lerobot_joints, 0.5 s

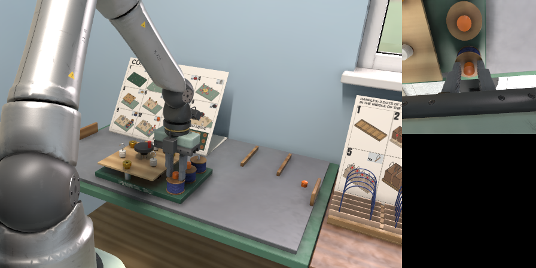R joints -29 33 -31 118 28 36 -21, 483 27 81, 0 0 -100, 0 -100 0, 26. Torso joints 481. Base. Camera -250 -387 539, 84 40 -38, 44 -89 5
{"j1.pos": -29.4, "j2.pos": 32.6, "j3.pos": -31.3, "j4.pos": 118.2, "j5.pos": 28.0, "j6.pos": 36.5, "j7.pos": -20.7, "grip.pos": 24, "t1.pos": 480.9, "forward.pos": 0.0, "left.pos": 0.0, "turn_left.pos": 0.0}

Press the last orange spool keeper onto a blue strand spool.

{"j1.pos": -25.3, "j2.pos": 31.9, "j3.pos": -33.1, "j4.pos": 112.0, "j5.pos": 25.0, "j6.pos": 42.6, "j7.pos": -22.3, "grip.pos": 24, "t1.pos": 480.8, "forward.pos": -0.1, "left.pos": 0.0, "turn_left.pos": 0.0}
